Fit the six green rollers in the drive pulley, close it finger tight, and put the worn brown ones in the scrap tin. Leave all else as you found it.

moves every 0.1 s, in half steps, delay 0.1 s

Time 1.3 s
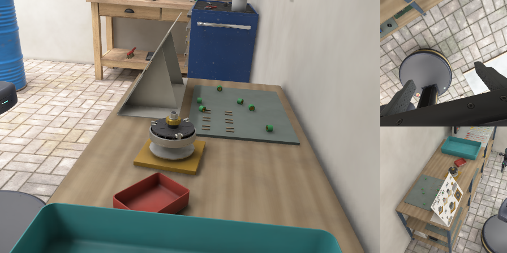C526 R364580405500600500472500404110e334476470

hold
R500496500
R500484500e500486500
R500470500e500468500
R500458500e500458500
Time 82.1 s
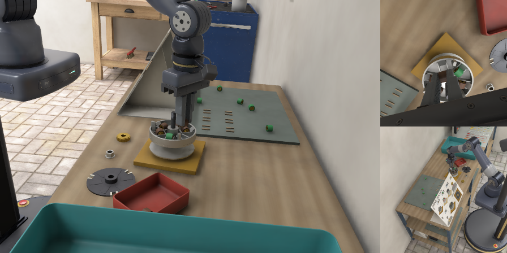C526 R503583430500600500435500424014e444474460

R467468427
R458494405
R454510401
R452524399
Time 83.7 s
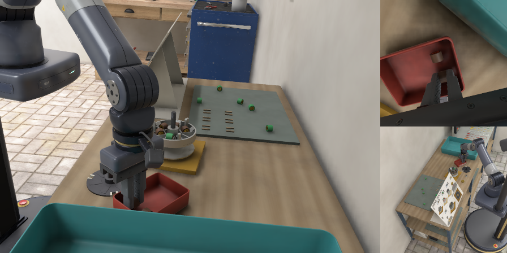C526 R481607381501600500434501425014e436495430

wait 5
R499496501
hold
hold
hold
R499498501500500500514
R499498501500500500506
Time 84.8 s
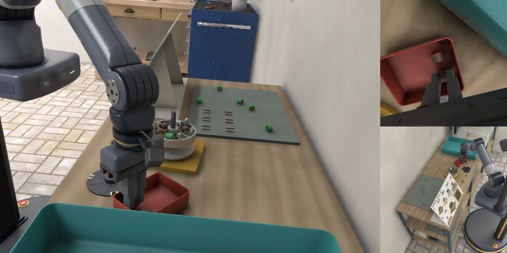C526 R481606381501600500434501425014e436495430

hold
hold
R499490501
R499472501
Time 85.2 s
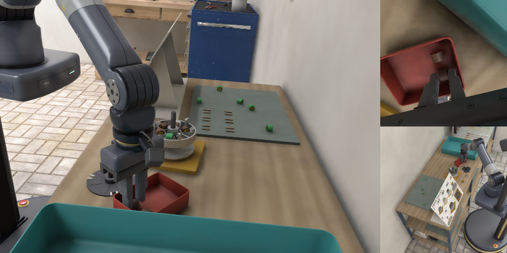C526 R481606381501600500434501425020e436495430

R502452504
R505442513500502500500
R522444532500506500506
R545458557500512500500
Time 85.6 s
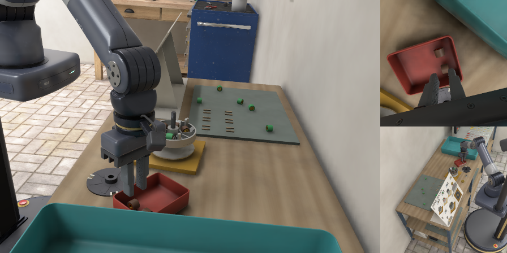C526 R482599381501600500434501425020e435489433

R564474575500516500500
R569482584500518500500
R569488584500518500500
R569490582500518500500
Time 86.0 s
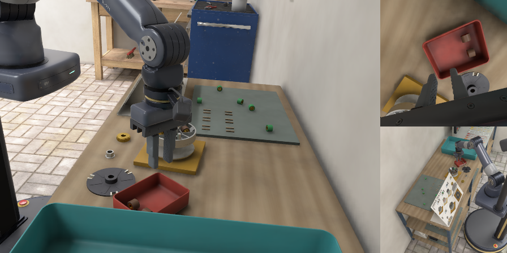C526 R492592394501600500427500432026e441485442

R570492583501518499500
R572494584501518499500
R570498583501518496500
R571502582501518493500
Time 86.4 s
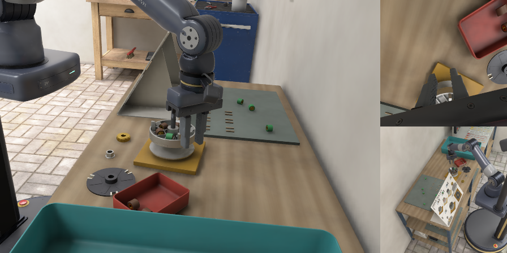C526 R510590414501600500417500444026e448486452

R570502580501518490500
R569502582504518487500
R567502580505518486500
R569504579504518484500
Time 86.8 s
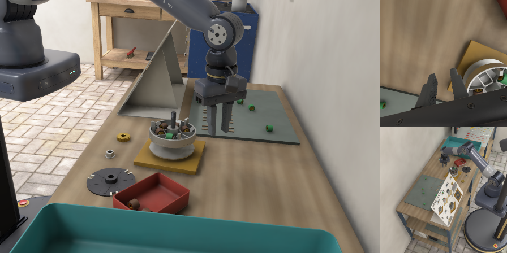C526 R525590432507600501411507456026e455489461

R573506583504518484500
R571506582505518483500
R570504580507516484500
R569502579505516486500
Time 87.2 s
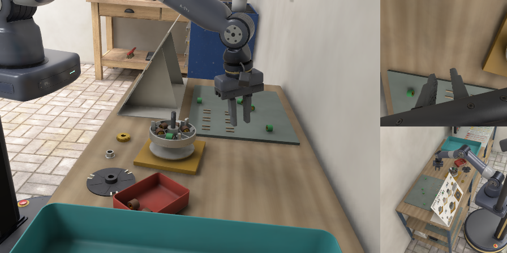C526 R541592450518598502407518469026e460493469

R570502580505518486500
R567504580507518487500
R556504569507514490500
R541504550504510493500
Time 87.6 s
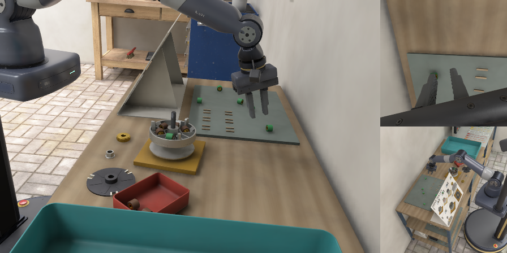C526 R555593465527596503406527480026e465500478

R523502528
R507500510501502499500
R500498500
hold
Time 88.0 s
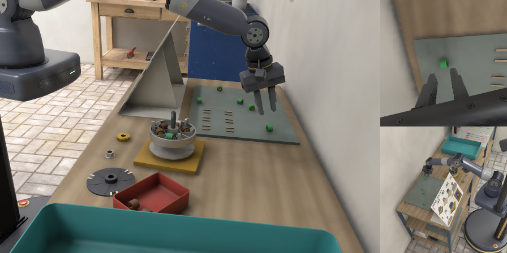C526 R563594475531595503406531487026e467505482

hold
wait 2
R497498497
hold
hold
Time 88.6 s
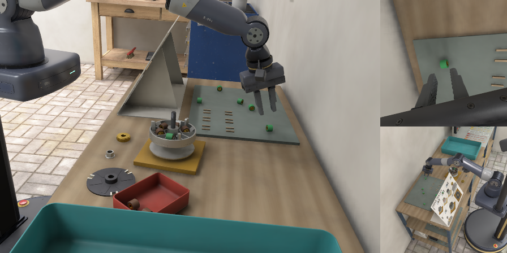C526 R563594474531595504406531487026e467505482

hold
R501512499
R506528497500502500500
R507536498
R506532500
